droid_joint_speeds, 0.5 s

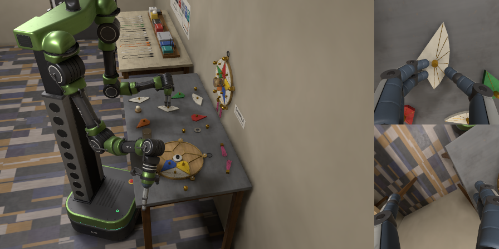R joints 20 18 101 -38 -101 -123, 520 -450 973, 0 0 -100, 0 100 0, 126, tips 0 -75 146, 12 74 147, -12 74 147. L joints 20 -10 113 -40 -94 -105, 364 398 852, 0 0 -100, -19 98 0, 27, tips 0 23 145, 12 -21 146, -12 -22 147. Torso joints 668. Base. Camera 839 -1263 2110, -15 75 -64, 97 23 4

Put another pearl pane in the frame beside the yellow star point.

[0.00, 0.00, 0.00, 0.00, 0.00, 0.00, 0.00, 0.000, 0.000, 0.000, 0.000, 0.000, 0.000, 0.000, 0.000, 0.000, 0.00, 0.01, -0.05, 0.01, 0.02, 0.02, 0.79, 0.000, 0.000, 0.000, 0.000, 0.000, 0.000, 0.000, 0.000, 0.000, 0.000, 0.000, 0.000, 0.000]
